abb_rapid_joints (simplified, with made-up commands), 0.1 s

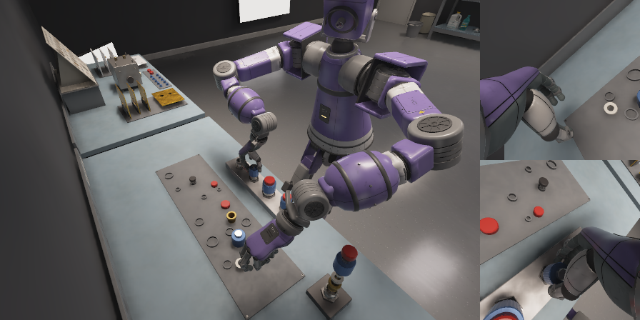R joints 91 26 -103 114 67 -94 160, 353 -48 81, -13 31 -94, 34 -88 -34, 36, tips 14 19 124, 24 70 125, 6 70 125, -10 43 56. L joints 112 53 -119 80 84 -34 24, 591 310 162, 0 0 -100, -98 17 0, 50, tips 15 -14 125, 24 -79 126, 6 -79 126, -10 -40 66. Torso joints 518. Base. Camera 814 573 789, -41 -64 -65, -83 55 -2
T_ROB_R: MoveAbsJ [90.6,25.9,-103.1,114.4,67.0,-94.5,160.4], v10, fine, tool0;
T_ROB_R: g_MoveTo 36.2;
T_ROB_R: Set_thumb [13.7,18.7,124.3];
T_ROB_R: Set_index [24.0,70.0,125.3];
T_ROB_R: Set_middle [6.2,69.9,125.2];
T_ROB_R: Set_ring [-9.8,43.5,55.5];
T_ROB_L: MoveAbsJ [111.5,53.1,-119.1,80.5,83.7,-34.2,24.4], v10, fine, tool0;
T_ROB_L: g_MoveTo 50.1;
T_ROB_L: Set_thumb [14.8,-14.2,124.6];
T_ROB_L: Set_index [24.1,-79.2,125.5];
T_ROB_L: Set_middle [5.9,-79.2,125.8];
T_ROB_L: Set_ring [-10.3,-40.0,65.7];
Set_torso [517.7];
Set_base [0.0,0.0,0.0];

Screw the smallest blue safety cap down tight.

T_ROB_R: MoveAbsJ [90.7,26.1,-103.2,114.4,66.8,-94.3,159.3], v20, fine, tool0;
T_ROB_R: g_MoveTo 37.9;
T_ROB_R: Set_thumb [13.5,18.0,124.3];
T_ROB_R: Set_index [23.8,70.6,125.3];
T_ROB_R: Set_middle [6.2,70.7,125.2];
T_ROB_R: Set_ring [-9.8,43.5,55.4];
T_ROB_L: g_MoveTo 49.6;
T_ROB_L: Set_thumb [14.6,-14.1,124.5];
T_ROB_L: Set_index [24.1,-79.3,125.5];
T_ROB_L: Set_middle [5.8,-79.3,125.8];
T_ROB_L: Set_ring [-10.4,-40.8,65.4];
Set_base [-0.1,0.0,0.0];
